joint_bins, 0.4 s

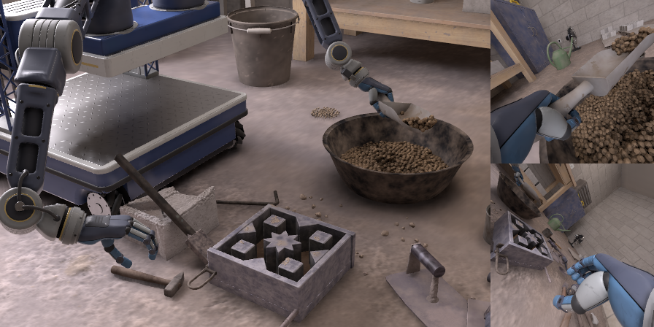R joints 56 99 -4 38 -109 -79 43, 648 -507 199, 36 31 -88, 67 58 47, 40, tips 12 13 104, 18 66 105, 3 66 105, -10 67 102. L joints 70 96 37 85 -32 -22 -6, 692 415 146, 35 -33 -88, -82 -56 -11, 0, tips 14 -42 99, 14 -52 104, 5 -29 64, -7 -26 56. Torso joints 80. Camera 1356 -1100 830, -54 71 -45, 80 59 -4

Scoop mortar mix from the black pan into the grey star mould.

128 128 128 128 128 128 128 126 128 128 128 128 128 128 128 128 128 128 128 128 133 141 145 124 93 147 127 0 130 114 122 130 142 122 128 127 129 127 127 129 128
